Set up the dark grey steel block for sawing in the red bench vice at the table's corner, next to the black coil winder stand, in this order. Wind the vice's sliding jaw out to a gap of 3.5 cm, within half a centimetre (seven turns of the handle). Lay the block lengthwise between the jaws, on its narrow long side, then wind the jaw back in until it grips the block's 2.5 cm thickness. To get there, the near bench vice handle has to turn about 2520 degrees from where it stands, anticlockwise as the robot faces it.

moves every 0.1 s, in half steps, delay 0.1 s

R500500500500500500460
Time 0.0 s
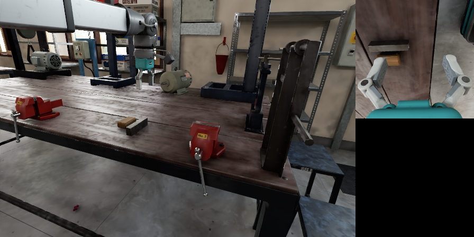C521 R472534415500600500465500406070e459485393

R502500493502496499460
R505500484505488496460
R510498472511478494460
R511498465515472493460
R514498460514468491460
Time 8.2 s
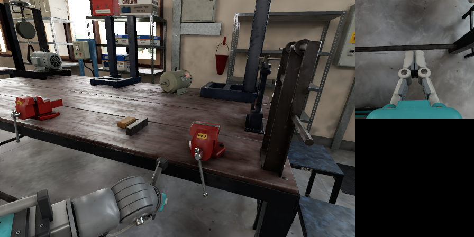C521 R492602357525567570594500466000e459569309

R521464508524500490500
R521454514530500488500
R520448515534500487500
R518444517534500487500
R523442526534500487500
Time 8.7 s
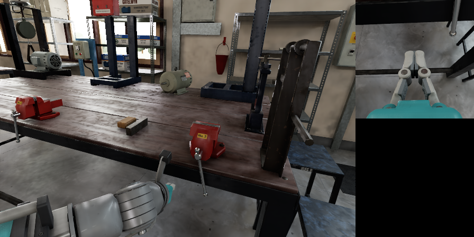C521 R497591360531544584594500466000e461569306

R532444540532500487500
R540456552525500492500
R543472561515500495500
R540490563
R533502554498500501500
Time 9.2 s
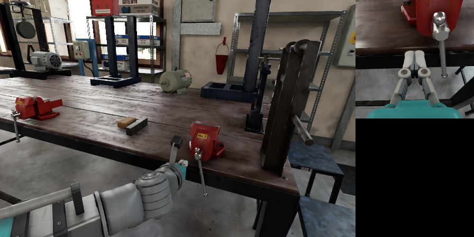C521 R507580373534523591594500465000e469569313

R534514527492500503500
R539518496489500504500
R550512479
R556500477500500500500
R565482474511502496500
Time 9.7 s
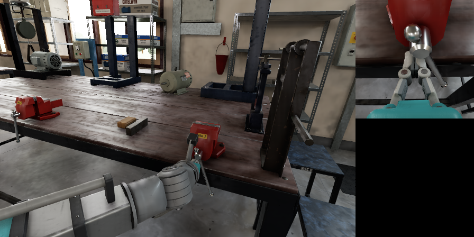C521 R517583377532529590594500467000e479569319

R560462478521504493500
R535446486528502489500
R513438496534500487500
R489438504532502489500
R466446511528500491500
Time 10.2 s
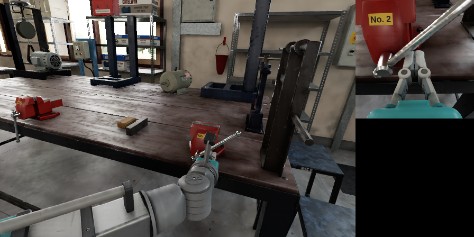C521 R527573373534508594594499466000e488569315

R445462518521500493500
R435480521
R432504523498500501500
R437524521487498504500
R454542515475498508500
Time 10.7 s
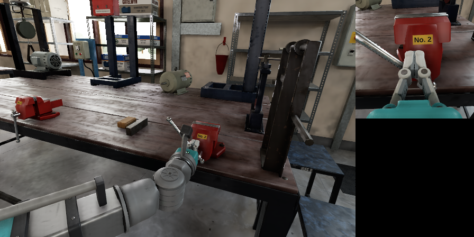C521 R513567378535496593594500465000e476569318

R473554509470500512500
R497558499468500513500
R518556490468500513500
R541546482474500511500
R555530476483500506500
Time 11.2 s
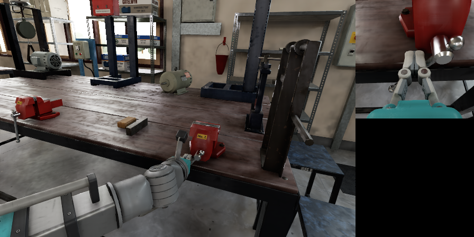C521 R510581378534524591594500465000e472569319

R565510474494500502500
R569490473506502498500
R564468477518502492500
R545450483528502489500
R519440494532502487500
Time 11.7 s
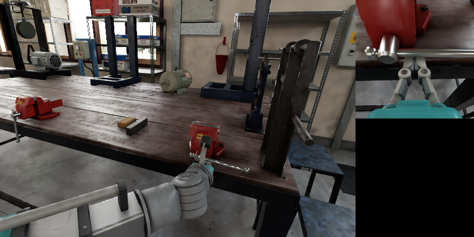C521 R525579372534520592594500466000e486569315

R496436501534502487500
R470442510530500490500
R453456516523500492500
R439476520513500496500
R432496523502498499500
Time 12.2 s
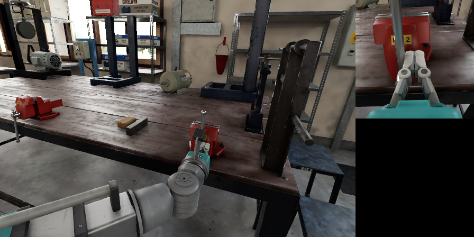C521 R520566374535494593593500464000e483569315

R435516521491498503500
R449536517479500507500
R470552510472500511500
R490558501466500513500
R516558491468500513500
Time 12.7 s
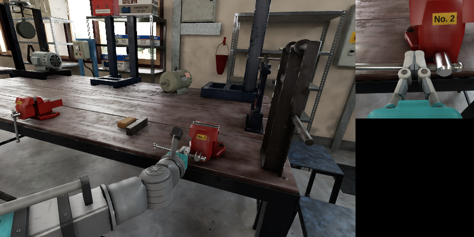C521 R507574378535511593594500465000e470569318

R537550484472500511500
R554534478481500506500
R563516475
R567494474504502499500
R569474473515502495500
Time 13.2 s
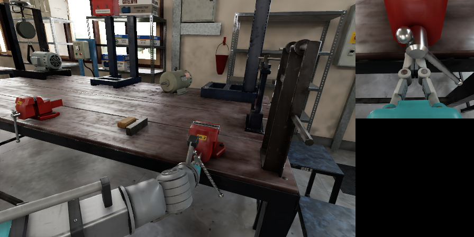C521 R517583374533528590594500466000e479569317

R549454482526502489500
R527444491532502487500
R502438499534500487500
R479438507532500487500
R456452514525500492500
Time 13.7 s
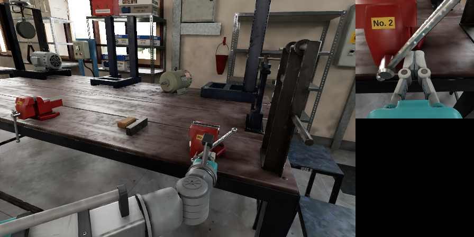C521 R525571371535503594594499465000e487569313

R441468519515500495500
R434490522504500499500
R434510522494498502500
R447532518483500506500
R462550513474500511500
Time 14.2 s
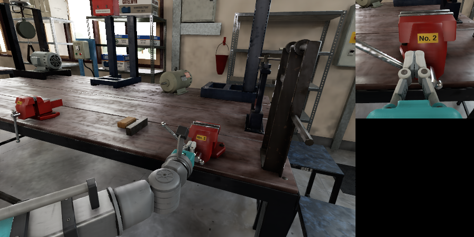C521 R510568376535498594594500465000e474569316

R484558503468500513500
R509560495468500513500
R533552485472500511500
R550540479478500509500
R561520474
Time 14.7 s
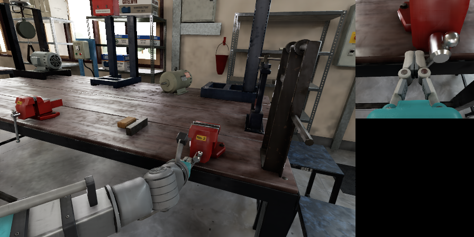C521 R511582375533526591594500465000e473569317

R566500472499500498500
R569480473513502494500
R556464479521502493500
R532470489517502494500
hold
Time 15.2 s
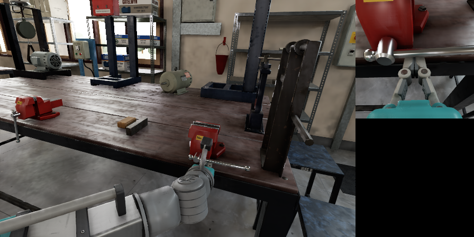C521 R524579370533521592594500466000e486569313

hold
hold
hold
R502470499517500494500
R498446501530500488500
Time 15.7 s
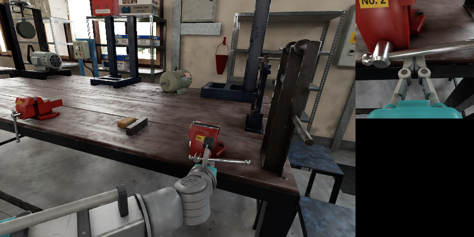C521 R525578369534517592594500465000e487569312

R483440506532500487500
R462448513528500491500
R443466519519500494500
R434484522
R435506521496500501500
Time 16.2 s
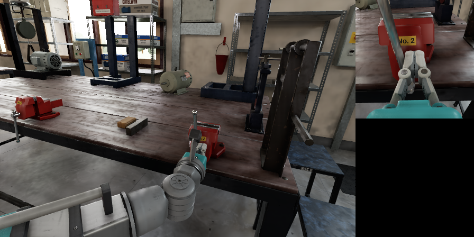C521 R517566372535494593594500465000e480569313

R441528519485500505500
R458546514476500510500
R479556507470500512500
R505558496468500513500
R525556487470500512500
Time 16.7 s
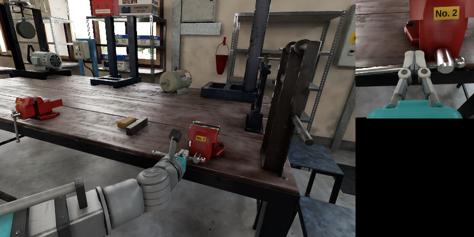C521 R506576376535514593594500465000e469569316

R546544481476500510500
R560528476485500505500
R565504474498500501500
R569486473509502497500
R560464478520502491500
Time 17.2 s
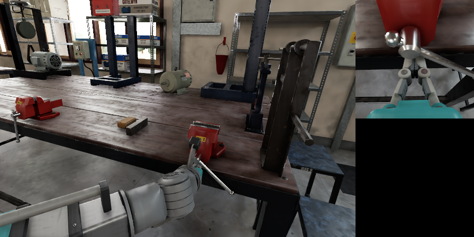C521 R518583370533528590594500466000e479569314

R540448487530502488500
R515440495534502487500
R492436503534500487500
R466446511530500488500
R449460517523500492500
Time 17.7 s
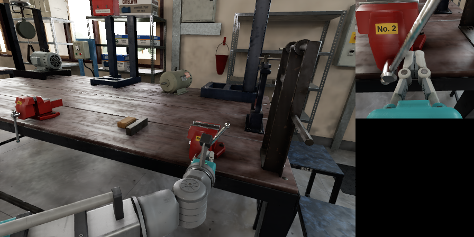C521 R524571368535503594594500465000e485569311

R437480521
R435502521500500500500
R437524521487500504500
R451542516478500509500
R475554506472498511500
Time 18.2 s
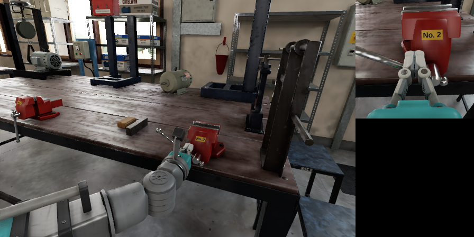C521 R508569374535500594594500465000e471569314

R496560499468498513500
R520556491468500511500
R541546482472500509500
R555530476484500508500
R565512472
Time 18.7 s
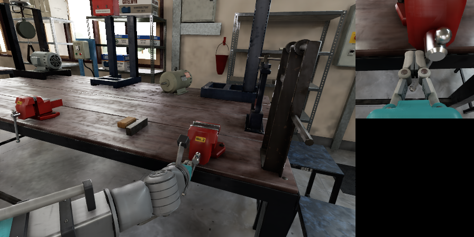C521 R511582372533528590594500466000e473569315

R569490473505502496500
R566468476516504492500
R544450486526502489500
R523442492534502487500
R497438499534502489500
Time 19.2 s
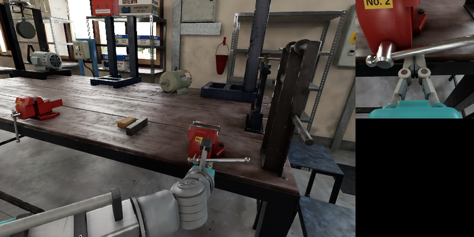C521 R524576367534515593594499466000e485569310

R473442509530500490500
R453454516523500492500
R439472520515500495500
R434496522502500499500
R435516521491500503500
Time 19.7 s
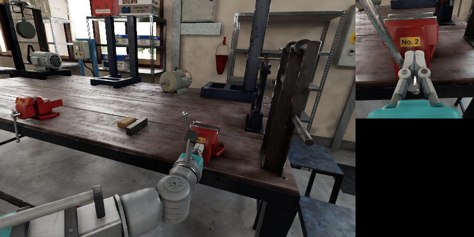C521 R515566370535494593594500465000e478569311

R449536517481498506500
R466550511472498509500
R490558501468500513500
R513558494468500513500
R537550484472500511500
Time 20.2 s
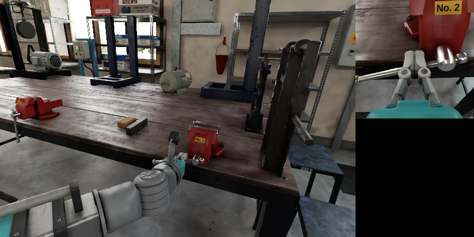C521 R506577373534517592594500465000e468569314

R551538477480500509500
R563516473491500503500
R567496474503502497500
R567474474515502495500
R553456481525502492500
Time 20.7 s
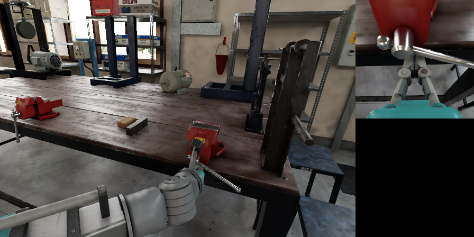C521 R519582367533527591594500466000e480569311

R528442491532502487500
R506436498535502486500
R479440507532500487500
R456452514526500489500
R441470519517500494500
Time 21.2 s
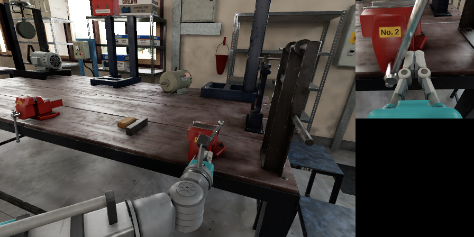C521 R521568367535498594594500465000e483569309

R435488521
R435510521494500502500
R444532521483500506500
R462548513474498511500
R482558504468498513500
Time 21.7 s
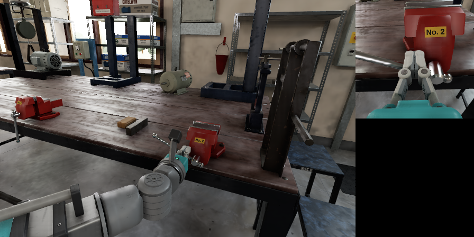C521 R506570372535503594594500465000e469569312

R507560496468500513500
R525554487470500512500
R537540484479500507500
R537524484487500504500
R524512490
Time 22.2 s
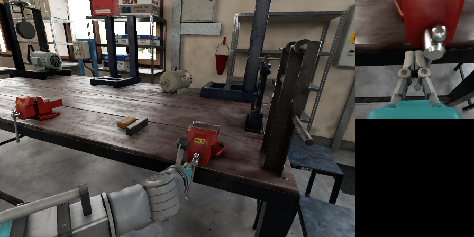C521 R510583370533528590594500466000e472569313

hold
hold
hold
R498498480
R483498461
R459506459494502502500
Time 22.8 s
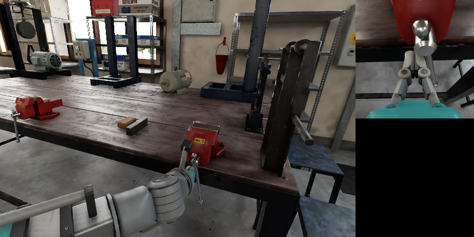C521 R511584368532530590594500466000e474569311

R436522477485502505500
R433536495478500509500
R441546507474500511500
R449548512470500512500
R456548513470500512500
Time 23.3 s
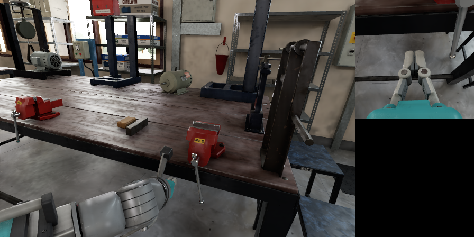C521 R497591363531545584594500465000e461569308

R462542513472500511500
R466534511475500508500
R473522507481498506500
R480516504487498506500
R491510503
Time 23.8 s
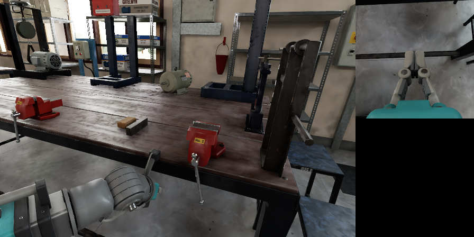C521 R486601366526566571594499465000e454569315

R497502503498500501500
hold
R500500500
hold
R500490500e500492500
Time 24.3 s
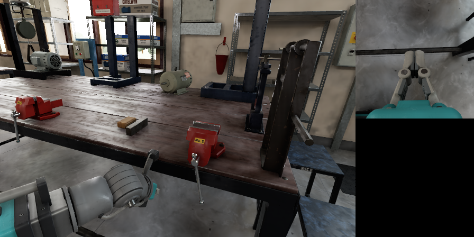C521 R485602366525568569594500466000e454569317

R500476500e500476500
R500460500e499464498
R500448500e499456496
R500442500e496456495
R500446500e497456497
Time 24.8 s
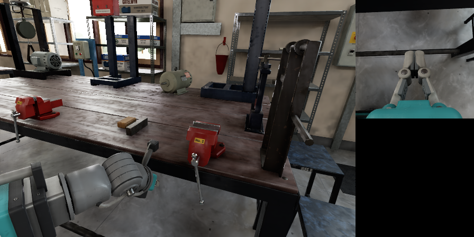C521 R485593366526567570594500466000e453562316

R500450500e499456498
R500450500e500458500
R500456500e501456502
R500470500e501466504
hold
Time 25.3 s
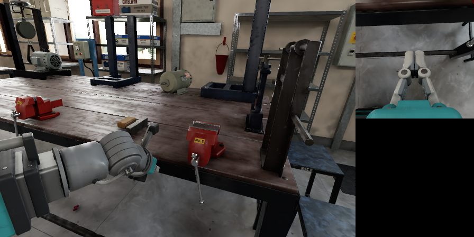C521 R485581366525568569594500466000e453549316

hold
hold
hold
R485500520500500500540
R470498542500500500540
